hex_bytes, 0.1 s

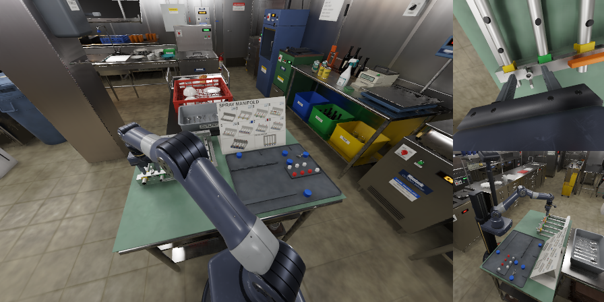R -358 569 457, 0 100 0, 97 0 23, 54. Base. Camera 656, 0 69 72, 100 0 0

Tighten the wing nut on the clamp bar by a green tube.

7FF7FF7ED8037FF626826800800800
